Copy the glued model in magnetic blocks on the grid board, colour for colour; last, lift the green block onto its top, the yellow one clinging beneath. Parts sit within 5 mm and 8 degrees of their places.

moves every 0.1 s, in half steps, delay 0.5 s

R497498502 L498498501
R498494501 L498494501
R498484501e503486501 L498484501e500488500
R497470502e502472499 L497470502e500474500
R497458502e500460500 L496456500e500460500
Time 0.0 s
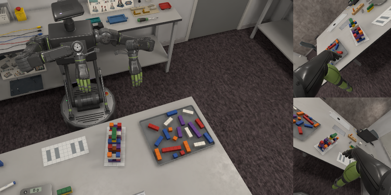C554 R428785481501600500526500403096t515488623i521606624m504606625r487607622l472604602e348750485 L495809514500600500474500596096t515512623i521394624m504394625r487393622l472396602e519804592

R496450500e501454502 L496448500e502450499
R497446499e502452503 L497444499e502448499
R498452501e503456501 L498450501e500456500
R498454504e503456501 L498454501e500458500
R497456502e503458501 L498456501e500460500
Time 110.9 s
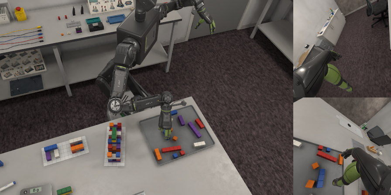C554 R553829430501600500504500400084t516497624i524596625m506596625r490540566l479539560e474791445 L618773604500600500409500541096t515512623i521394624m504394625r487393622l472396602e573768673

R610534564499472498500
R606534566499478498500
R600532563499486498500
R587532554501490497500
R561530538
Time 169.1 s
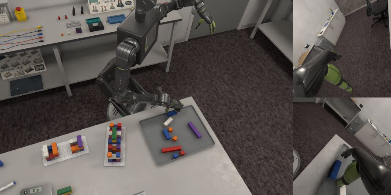C554 R567850480500600499592500539086t515497624i524597625m507597625r490540566l479539559e476823487 L618773605500600500409500541096t515512623i521394624m504394625r487393622l472396602e573768673

R499534498
R499520498
hold
hold
hold
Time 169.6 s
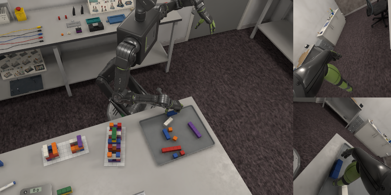C554 R566854480500600499592500539086t515497624i524597625m507597625r490540566l479539559e475823488 L618773605500600500409500541096t515512623i521394624m504394625r487393622l472396602e573768673

hold
R496500498
R495500496
hold
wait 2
Rt500505500i500495500m499495500
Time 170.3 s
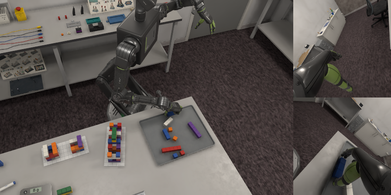C554 R567859480501600500592499538086t515497624i524597625m507597625r490540566l479539559e474823489 L618773605500600500409500542096t515512623i521394624m504394625r487393622l472396602e573768673

hold
Rt500505500i500495500m500495500
Rt500505500i500495500m500495500
Rt500505500i500495500m500495500
Rt499500500i500499500m500499500
Rt500513500i499494500m500495499r500500499l500501499
Rt501526499i499488500m500489499r500500497l501500498
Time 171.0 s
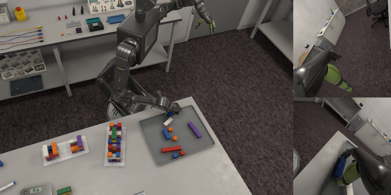C554 R566859480501600500592500538078t515500624i524593625m506593625r490540566l479539559e474823489 L618773605500600500409500541096t515512623i521394624m504394625r487393622l472396602e573768673

R497496499t503535496i499484500m500485498l501500497
R497484499i499484500m500485498r500500497l501501497
R499472498t502534495i499482499m500483497r500500497l501500497
R499462498r500500497l500500498
R494454494r500500497l500500498
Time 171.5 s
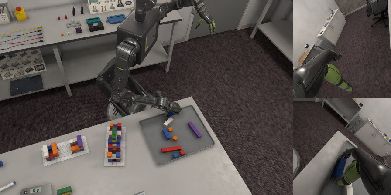C554 R566859480501600500592500538072t515503624i524589625m506590625r490540566l479539559e474823489 L618773605500600500409500541096t515512623i521394624m504394625r487393622l472396602e573768673

R480446479500502500500e497496483
R461442460500504500500m499483498r500501497l500501498e484490477
R438446437501512502500e461484475
R421452417501520502500e443478476
R412454411500528500500r500501499l500501499e436478483
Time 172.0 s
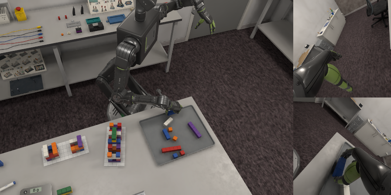C554 R566855480501600500592499538069t515505625i524589625m507590625r490540561l479539555e474823488 L618773605500600500409500541096t515512623i521394624m504394625r487393622l472396602e573768673

R409452413500532500500e437478494
R406452417501534502500e443480500
R405452418498536501500t503534495r499501499e448480504
R402452422498538501500e452482506
R400450425501538502500e458482505
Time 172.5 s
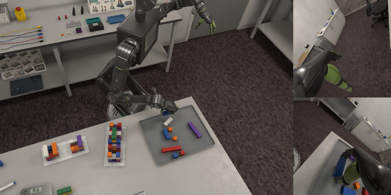C554 R554840467501600500595499530069t515505624i524589625m506589625r490541557l479540552e467819482 L618773605500600500409500542096t515512623i521394624m504394625r487393622l472396602e573768673

R398452429501536502500e463482504
R394452431499536503500e465482505
R392450435499538503500
R390452439501538502500
R385460444501536502500
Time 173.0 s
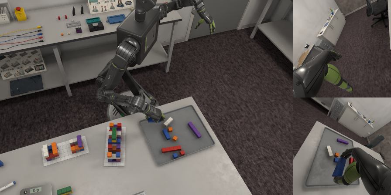C554 R529827445501600499600499498069t515505624i524589625m506589625r490542556l478541551e451814482 L618773605500600500409500542096t515512623i521394624m504394625r487393622l472396602e573769673

R382470446501536502500e451468512
R378482451500538500500e449470520
R374494456498538501500e465482526
R371500462499538503500e478490525
R370504468501538502500
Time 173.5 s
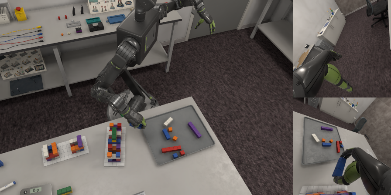C554 R500813428501600499594499465069t516505625i524589625m506589625r490542556l478541551e442809483 L618773605500600500409500541096t515512623i521394624m504394625r487393622l472396602e573768673

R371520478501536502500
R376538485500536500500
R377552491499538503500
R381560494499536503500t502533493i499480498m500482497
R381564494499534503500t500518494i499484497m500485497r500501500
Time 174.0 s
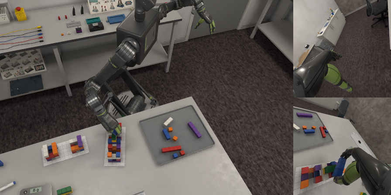C554 R467809415501600499576499435069t516505625i524589625m506589625r490542556l478541551e432803488 L617773605501600500409500541096t515512623i521394624m504394625r487393622l472396602e573768673

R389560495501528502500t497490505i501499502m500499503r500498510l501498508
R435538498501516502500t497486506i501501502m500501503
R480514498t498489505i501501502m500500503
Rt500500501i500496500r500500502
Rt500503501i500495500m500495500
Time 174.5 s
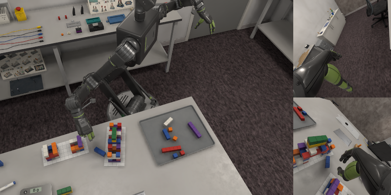C554 R433819411501600499551499414017t518539620i523570624m506571623r490542556l478541551e430803497 L617773605501600500409500542096t515512623i521394624m504394625r487393622l472396602e573769673

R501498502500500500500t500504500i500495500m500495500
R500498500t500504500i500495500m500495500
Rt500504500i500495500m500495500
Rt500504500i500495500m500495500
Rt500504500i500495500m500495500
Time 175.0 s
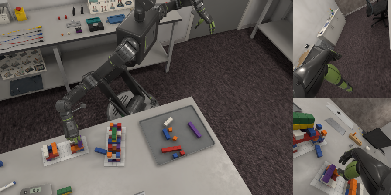C554 R418827411500600499539499408018t515532624i524564625m506565625r490540566l479539559e429803498 L617773604501600500409500542096t515512623i521394624m504394625r487393622l472396602e573768673

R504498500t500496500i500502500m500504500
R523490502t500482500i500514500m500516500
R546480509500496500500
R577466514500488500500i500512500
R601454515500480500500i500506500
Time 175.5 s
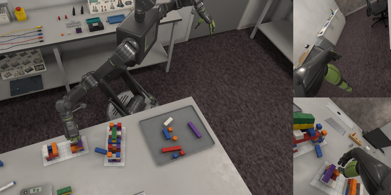C554 R417827411501600499539499408004t515538624i524556626m506558625r490540566l479539559e429803498 L617773605501600500409501541096t515512623i521394624m504394625r487393622l472396602e573768673

R615448519500468500500
R621448522502458499500
R626460521502454499500
R629476522502452499500
R631488522502452499500
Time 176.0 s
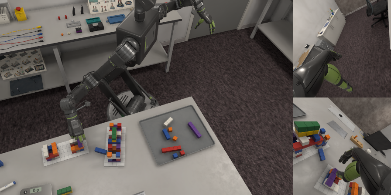C554 R427823412500600499542499409032t515523624i524569626m506571626r490540566l479539559e430804500 L617773605501600500409500542096t515512623i521394624m504394625r487393622l472396602e573768673

R633496521502452499500
R633508521500452500500e528510457
R631520522499452498500
R626536521501452497500
R621550522501452497500
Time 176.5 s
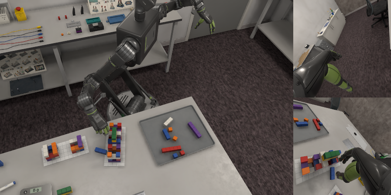C554 R459812418500600499572499431035t515521624i524572626m506572626r490540566l479539559e431804495 L617773605501600500409500541096t515512623i521394624m504394625r487393622l472396602e573768673

R619558521499452498500
R618560519499452498500
R618560519502454499500
R618562519502454499500
R618562519499454498500e574510452
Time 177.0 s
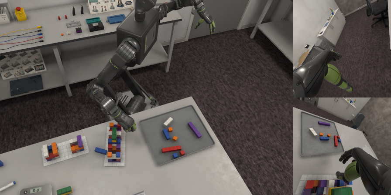C554 R494816424500600499595500468036t515521624i524572626m506572626r490540566l479539559e438806484 L618773605500600500409500542096t515512623i521394624m504394625r487393622l472396602e573768673

R616562520498456497500e585512459
R610560519499466498500e587514470
R602558517499476498500
R578550513499486498500
R550540509
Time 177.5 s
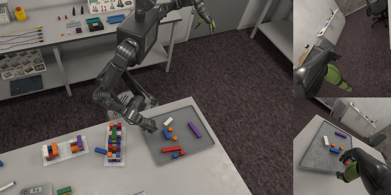C554 R526832430499600500599501512036t515521624i524572626m506572626r490540566l479539559e450807471 L618773604501600500409500541096t515512623i521394624m504394625r487393622l472396602e573768673

R521524504
R506508501
hold
hold
R496518498
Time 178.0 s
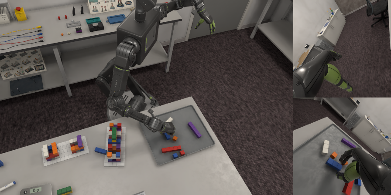C554 R553847435499600500592501539036t515521624i524572626m506572626r490540566l479539559e472810464 L618773604500600500409500541096t515512623i521394624m504394625r487393622l472396602e573768673

R494536499501502497500
R496538500
R497528499
R497516499
hold
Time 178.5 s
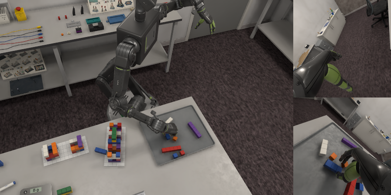C554 R556851435500600499592500539036t515521624i524572626m506572626r490540566l479539559e474811464 L618773604500600500409500541096t515512623i521394624m504394625r487393622l472396602e573768673

hold
R498498501
hold
hold
hold
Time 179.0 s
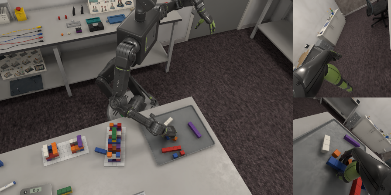C554 R556859435501600500592499538036t515521624i524572626m506572626r490540566l479539559e474813466 L618773604500600500409500541096t515512623i521394624m504394625r487393622l472396602e573768673

R499498503
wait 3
Rt500506500i500494500m500494500
hold
Rt500505500i500494500m500494500
Rt500504500i500494500m500494500
Rt500504500i500494500m500494500
Rt500505499i500496499m500497499
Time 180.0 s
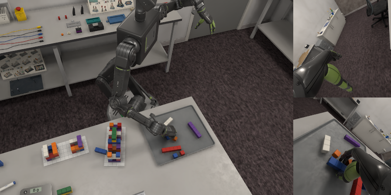C554 R556859435501600500592499538036t515521624i524572626m506572626r490540566l479539559e474813467 L618773604500600500409500541096t515512623i521394624m504394625r487393622l472396602e573768673

Rt501518495i499492497m500493496r500500498l500500498
Rt503529489i498487495m500489494r500500497
R499492498t504531487i497486494m499487493r500500497l501500497
R497480499t504532487i497484494m499485493r500500497
R498466501t503530488i497483494r500500497l501501498
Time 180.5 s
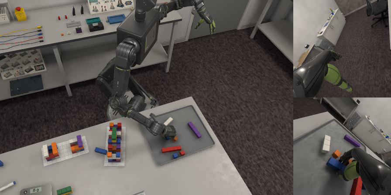C554 R556859435501600500592499538022t515527625i524563626m506564626r490540566l479539559e474813467 L618773604500600500409500541096t515512623i521394624m504394625r487393622l472396602e573768673

R498458501r500500497l500500498
R489448497500502500500r500500497l500500498
R469440491500506500500
R440436483500518500500r500501497l500501498e448488504
R410436473500538500500e427492522
